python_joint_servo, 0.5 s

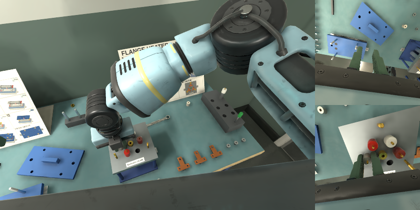R joints 116 -8 -118 95 101 -60 83, 348 90 137, 1 0 -100, 23 -97 1, 19. L joints 129 83 -112 125 94 -90 54, 342 398 252, 0 0 -100, 22 -98 0, 26. Torso joints 493. Base. Head -7 50. Camera 122 -9 612, 63 -8 -77, -12 -99 0
right.servo_j([2.031, -0.138, -2.060, 1.655, 1.768, -1.049, 1.454])
right.gripper.move(0.019)
left.servo_j([2.245, 1.452, -1.955, 2.184, 1.641, -1.579, 0.944])
left.gripper.move(0.026)
torso.move(0.493)
base.move(0.000, 0.000, 0.000)
head.move(-0.121, 0.879)

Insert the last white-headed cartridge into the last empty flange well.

right.servo_j([2.050, -0.127, -2.040, 1.668, 1.782, -1.066, 1.451])
right.gripper.move(0.034)
left.servo_j([2.243, 1.451, -1.957, 2.184, 1.640, -1.578, 0.945])
